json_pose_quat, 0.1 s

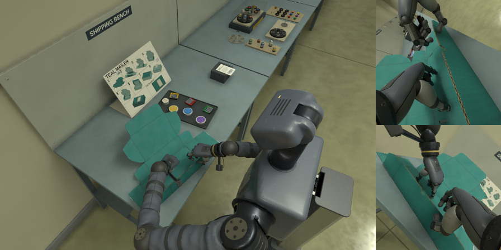R 388 -139 60, 27 6 -96, 94 19 28, 11, tips 19 27 106, 18 63 107, 7 44 72, -10 40 64, -21 39 58. L 490 -58 15, 26 -4 -96, 14 99 0, 62, tips 14 6 124, 15 -100 126, 6 -44 74, -10 -40 66, -21 -39 60. Base. Camera 107 454 1152, 30 -56 -77, -88 -47 -1
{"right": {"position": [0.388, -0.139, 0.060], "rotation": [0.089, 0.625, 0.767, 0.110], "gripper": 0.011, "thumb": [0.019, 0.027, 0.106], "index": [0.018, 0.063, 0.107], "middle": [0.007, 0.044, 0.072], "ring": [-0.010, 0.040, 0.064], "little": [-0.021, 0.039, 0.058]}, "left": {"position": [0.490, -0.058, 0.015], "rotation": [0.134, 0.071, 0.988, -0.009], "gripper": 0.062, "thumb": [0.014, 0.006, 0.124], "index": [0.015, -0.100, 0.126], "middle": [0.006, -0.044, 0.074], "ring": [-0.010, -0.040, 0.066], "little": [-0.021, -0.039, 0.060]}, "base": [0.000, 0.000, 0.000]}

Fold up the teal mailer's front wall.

{"right": {"position": [0.401, -0.151, 0.054], "rotation": [0.090, 0.629, 0.765, 0.110], "thumb": [0.017, 0.028, 0.107], "index": [0.017, 0.065, 0.108], "middle": [0.007, 0.044, 0.074], "ring": [-0.010, 0.040, 0.066], "little": [-0.021, 0.039, 0.060]}, "left": {"position": [0.489, -0.054, 0.001], "rotation": [0.126, 0.073, 0.989, -0.012], "gripper": 0.047, "thumb": [0.021, 0.002, 0.125], "index": [0.018, -0.095, 0.126]}}
